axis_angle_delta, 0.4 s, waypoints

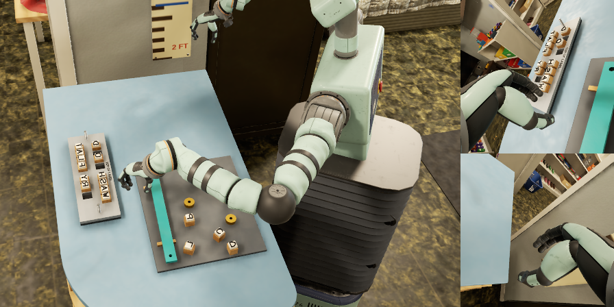R 542 -171 163, 0 1 -100, 100 0 0, 47, tips 12 10 104, 17 70 105, 4 69 105. L 502 464 106, 1 0 -100, -100 -2 -1, 34, tips 13 -16 105, 18 -63 105, 3 -63 105. Base. Camera 42 1379 1308, 16 -67 -72, -95 -31 8

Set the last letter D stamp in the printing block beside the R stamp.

right gripper: 4.6; thumb: 0.0 0.0 0.0; index: 0.0 -0.1 0.0; middle: 0.0 0.0 0.0
left position: -13.6 1.8 -0.3; rotation: 0.00 0.02 -1.00 25.5; thumb: 0.0 0.0 0.0; index: 0.0 -0.1 0.0; middle: 0.0 0.0 0.0
base: 0.0 0.0 0.0
